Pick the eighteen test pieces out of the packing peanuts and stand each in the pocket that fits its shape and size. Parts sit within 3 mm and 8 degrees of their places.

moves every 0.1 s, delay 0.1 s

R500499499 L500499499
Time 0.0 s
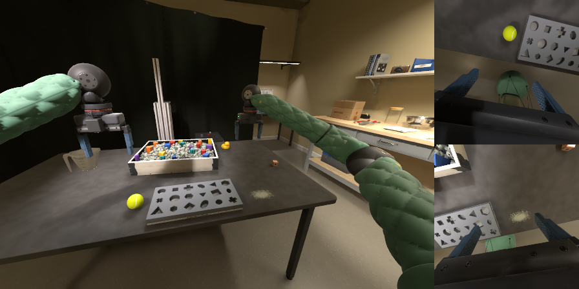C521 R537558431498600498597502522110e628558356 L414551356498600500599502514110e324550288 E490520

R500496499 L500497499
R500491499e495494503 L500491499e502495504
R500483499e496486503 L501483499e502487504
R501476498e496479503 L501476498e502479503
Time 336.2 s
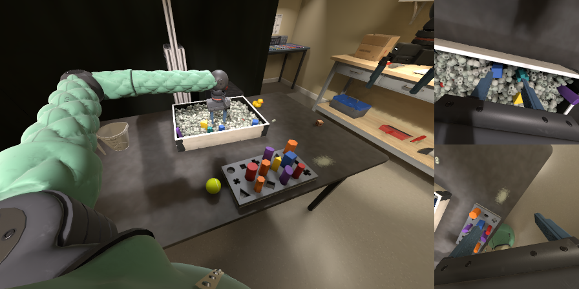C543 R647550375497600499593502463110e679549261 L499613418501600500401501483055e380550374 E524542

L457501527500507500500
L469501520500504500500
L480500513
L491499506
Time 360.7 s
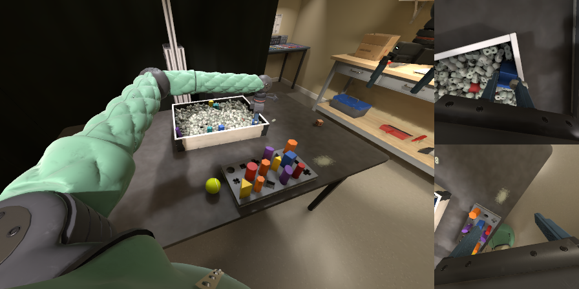C543 R646550374497600499593502463110e678549261 L556624432501600501476501403033e437552390 E524542

L500483500e508493500
L500472499
L499465499
L499461500
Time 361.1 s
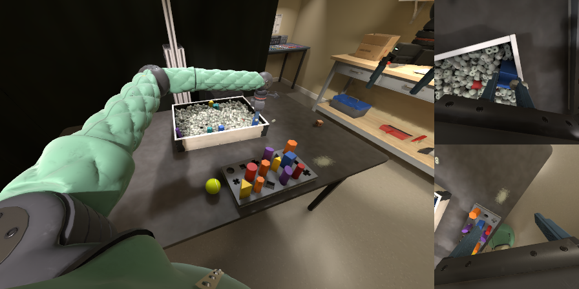C543 R646551374497600499593503463110e678549260 L556619432501600501476501403033e437549390 E524542

L500457499
L499452495e508482499
L499448490e505479498
L499454474500501500500e502481498
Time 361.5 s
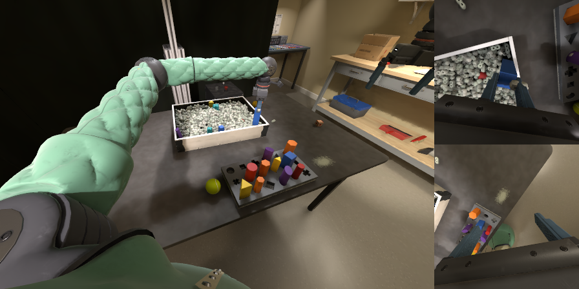C543 R646551374497600499593502463110e678549260 L556602431501600502476502403033e437542390 E524542

L499466459500502500500e497487498
L499480448500503500500e497494499
L499491445499503500500e499500500
L499496444499503500500e499500500
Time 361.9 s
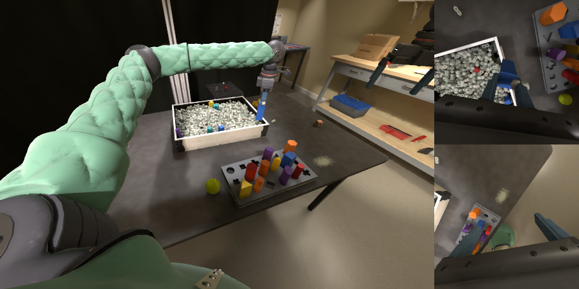C543 R646550374497600499593503463110e678549261 L556588417501600502473502404033e433534389 E524542

L498497446499504500500
L498497444500504500500
L498498444500504500500e503499500
L499497444499504500500
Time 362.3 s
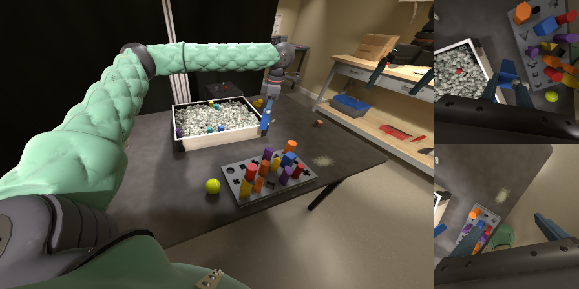C543 R646551375497600499593502463110e678549261 L556587394501600502468502405033e430533388 E524542

L500496444499504500500
L501496444499504500500
L501496443499505500500e514497501
L501497443499505500500e516496501
